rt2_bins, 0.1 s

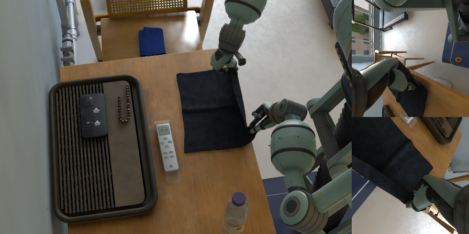R 316 -351 55, -58 -18 -80, 82 -13 -56, 0, tips 14 39 125, 23 49 125, 7 51 126, -10 43 56. L 304 -106 61, 64 3 -77, 39 85 35, 0, tips 16 -41 125, 25 -51 126, 7 -49 127, -10 -43 56. Camera 691 818 1578, -8 -55 -83, -99 15 0

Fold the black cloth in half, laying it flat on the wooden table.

0 135 128 134 128 128 127 255 128 128 128 128 128 128 128 128 128 128 128 128 137 128 135 127 124 132 255 128 128 128 128 128 128 128 128 128 128 128 128
